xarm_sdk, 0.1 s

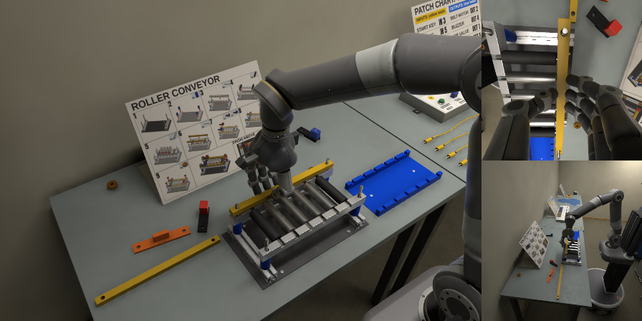R 514 120 933, 3 0 -100, 100 2 2, 11, tips 0 -19 175, 30 16 177, 0 16 178, -30 17 178. Base. Camera -20 523 1635, 64 -38 -67, -52 -85 -1
arm.set_servo_cartesian([514.0, 120.3, 933.4, 178.6, 0.3, 91.1])
arm.set_gripper_position(64)
arm.move_thumb(0.0, -18.7, 174.9)
arm.move_index(30.3, 15.6, 177.1)
arm.move_middle(0.0, 16.0, 177.7)
arm.move_ring(-30.3, 16.5, 178.0)
base.move(0.0, 0.0, 0.0)

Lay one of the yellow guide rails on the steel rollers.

arm.set_servo_cartesian([514.3, 119.8, 927.4, 178.5, 0.3, 91.1])
arm.set_gripper_position(0)
arm.move_thumb(0.0, 8.3, 161.9)
arm.move_index(30.3, 0.8, 170.6)
arm.move_middle(0.0, 0.2, 170.9)
arm.move_ring(-30.3, 1.1, 172.1)
